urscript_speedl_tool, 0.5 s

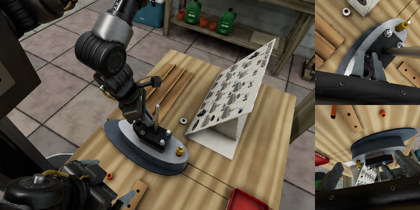R -84 477 157, 35 81 47, -80 0 60, 110. L 0 522 362, 44 90 0, 0 0 -100, 14. Base. Camera 1468, 4 77 63, 100 -5 0

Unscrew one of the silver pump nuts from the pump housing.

speedl(in_tool([0.000, 0.000, 0.000, 0.00, 0.00, 0.00]), a=5) # right
rq_move(0) # right
speedl(in_tool([0.000, 0.000, 0.001, 0.00, -0.01, 0.00]), a=5) # left
rq_move(188) # left
set_base([0.000, 0.000, 0.000])
